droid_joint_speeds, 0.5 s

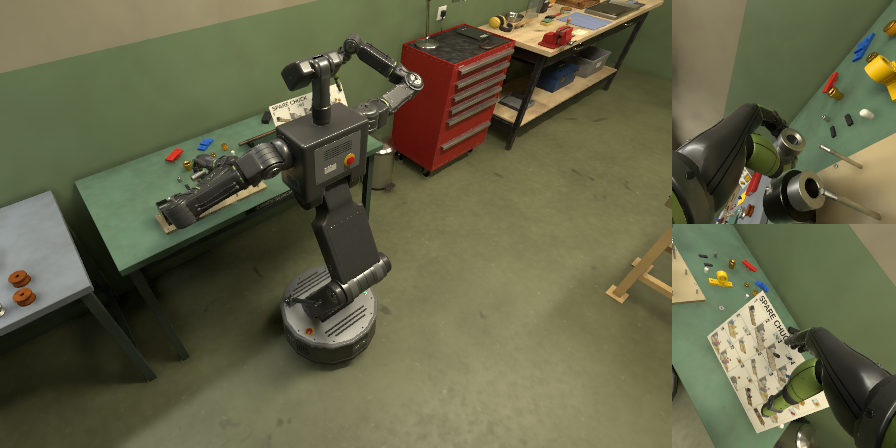R joints 94 81 -61 115 100 -81 8, 404 -318 1193, 0 1 -100, 87 50 1, 96, tips 15 -12 123, 21 106 124, 4 106 125, -13 107 122, -28 104 102. L joints 27 69 -54 139 -12 -88 68, 433 334 998, 43 45 -78, -86 -6 -50, 29, tips 16 -25 124, 23 -72 125, 7 -65 125, -10 -42 56, -22 -42 51. Torso joints 473. Base. Camera -913 683 1980, 55 -44 -71, -62 -78 0

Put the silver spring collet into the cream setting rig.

[0.00, -0.01, 0.00, -0.01, 0.00, -0.01, 0.00, 0.00, 0.000, 0.000, 0.000, 0.000, 0.000, 0.000, 0.000, 0.000, 0.000, 0.000, 0.000, 0.000, 0.000, 0.000, 0.000, -0.10, 0.11, -0.20, 0.01, -0.28, 0.00, 0.14, 0.85, 0.000, 0.000, 0.000, 0.000, 0.000, 0.000, 0.000, 0.000, 0.000, 0.000, 0.000, 0.000, 0.000, 0.000, 0.000, -0.002, 0.000, 0.000, 0.000]
